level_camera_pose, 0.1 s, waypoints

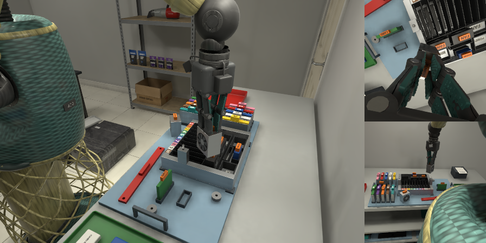R 64 281 471, -1 100 0, 89 1 45, 12. Base. Camera 1372, 0 51 86, 100 1 0
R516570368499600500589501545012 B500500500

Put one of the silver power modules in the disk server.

R522570369500600499599500516000 B501500500
